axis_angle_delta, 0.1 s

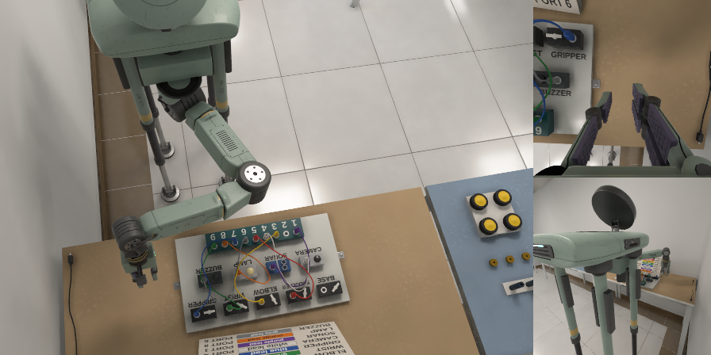R 715 -199 151, 23 -2 -97, 2 -100 3, 30. Base. Camera 1052 -5 1533, -38 14 -92, 23 97 6

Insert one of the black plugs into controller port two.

position: -2.7 -4.9 -1.4; rotation: -0.09 0.99 0.09 11.2
